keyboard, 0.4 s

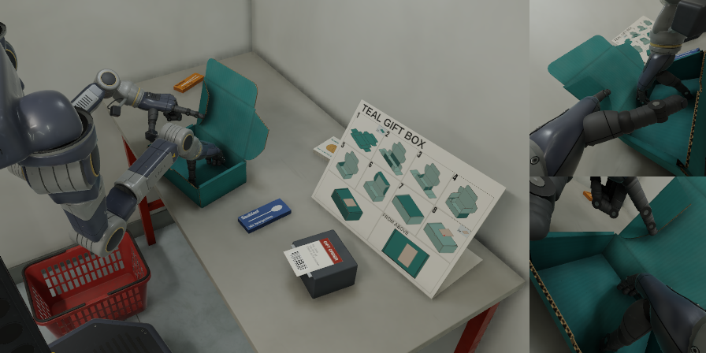R -184 959 1118, 2 100 2, 41 -2 91, 90, tips 14 -8 124, 21 98 125, 3 96 125, -13 100 122, -28 100 105. L -263 888 1230, 37 93 2, -93 37 -3, 63, tips 117 -12 62, 30 -141 100, 5 -40 64, -10 -38 58, -21 -38 55. Base. Camera 1774, 0 66 75, 100 0 0

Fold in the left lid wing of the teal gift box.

R> x2 L> d1 s1 z4 index -3 -2 -4
